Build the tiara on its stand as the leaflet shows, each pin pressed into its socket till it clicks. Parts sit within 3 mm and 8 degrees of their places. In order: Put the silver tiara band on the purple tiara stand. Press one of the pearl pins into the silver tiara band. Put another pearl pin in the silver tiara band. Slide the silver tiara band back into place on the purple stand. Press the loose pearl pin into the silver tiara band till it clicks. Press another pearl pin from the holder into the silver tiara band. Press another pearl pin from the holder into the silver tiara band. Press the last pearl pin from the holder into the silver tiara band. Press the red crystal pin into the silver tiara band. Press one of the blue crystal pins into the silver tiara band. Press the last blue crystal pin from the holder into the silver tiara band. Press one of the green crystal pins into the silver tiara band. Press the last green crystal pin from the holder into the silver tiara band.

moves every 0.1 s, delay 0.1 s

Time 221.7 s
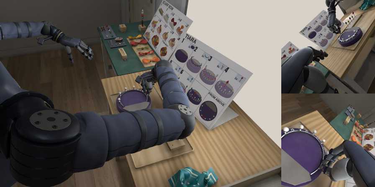C541 R508664445504600503453499588001t515538624i524554626m506555625r491540560l479540555e524606345 L421647490534594492409535522096t515512623i521394624m504394625r487393622l472396602e333591446

R499501497t501512496r500501498l500501498
R500503497l500501498
R500504498t502512496m499495498r499501498
R500505499r499501499l500501499e501499500
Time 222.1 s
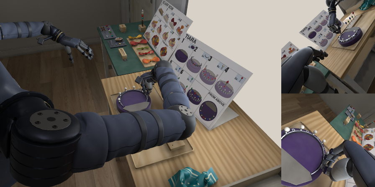C541 R508664444504600504453499588001t515538624i524554625m506554625r491541558l479541552e524606344 L421647490534594492409535522096t515512623i521394624m504394625r487393622l472396602e333591446

R500506499
R501507498
R501508498r500502499
R501508499
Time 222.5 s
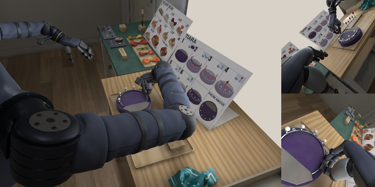C541 R508665444504600504453498588000t515538624i524554625m506554624r490541557l478542551e525606344 L421647490534594492409535522096t515512623i521394624m504394625r487393622l472396602e333591446

R500509499
hold
hold
hold
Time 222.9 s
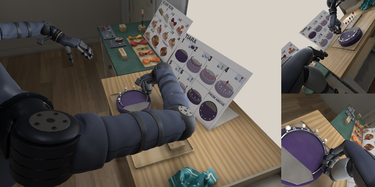C541 R508666444504600504453498588000t515538624i524554625m506554624r490543556l478542551e524606344 L421647490534594492409535522096t515512623i521394624m504394625r487393622l472396602e333591446

R500503499
R500501499t501507498i499497499m500499499r500499502l500499501
R500499500t501499499i500503499m501504500r500499504l501497503
R500496500t500496500i500505500m501505501r500497507l501498507
